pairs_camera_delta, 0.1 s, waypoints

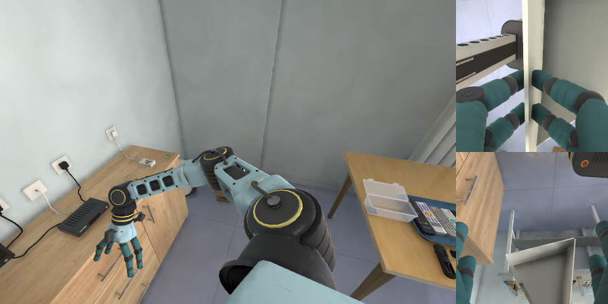R -342 339 583, -17 98 12, 94 19 -27, 112, tips 19 -66 131, 19 66 131, -19 66 131, -19 -66 131. L -440 457 179, 34 83 44, -87 10 48, 0, tips 19 5 130, 19 -8 130, -19 -8 131, -19 5 130. Base. Head -66 36. Camera 1648, 0 -81 -58

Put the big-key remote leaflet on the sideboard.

R: position x=+1 y=+0 z=+0 index index_x=+0 index_y=+0 index_z=+0 ring ring_x=+0 ring_y=+0 ring_z=+0 | L: position x=+1 y=-1 z=+0 rotation rx=-0.3 ry=+0.2 rz=-0.1 thumb thumb_x=+0 thumb_y=-16 thumb_z=-8 index index_x=+0 index_y=+31 index_z=-21 middle middle_x=+0 middle_y=+31 middle_z=-22 ring ring_x=+0 ring_y=-23 ring_z=-14 | base forward=+27 left=-5 turn_left=-0.3 | head pan=+0.6 tilt=+0.2
